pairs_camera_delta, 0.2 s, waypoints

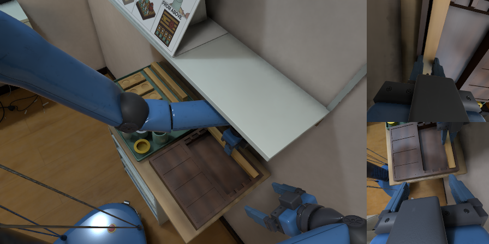R 210 203 618, -42 -1 91, 80 -47 36, 94. L 169 92 832, -4 57 82, -80 47 -36, 23. Base. Camera 778, 5 -56 -83

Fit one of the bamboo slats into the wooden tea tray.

R: position x=+0 y=+0 z=+1 | L: position x=-2 y=+8 z=+9 rotation rx=-0.2 ry=-0.3 rz=+0.2 grip=-10 | base forward=+0 left=+0 turn_left=+0.0
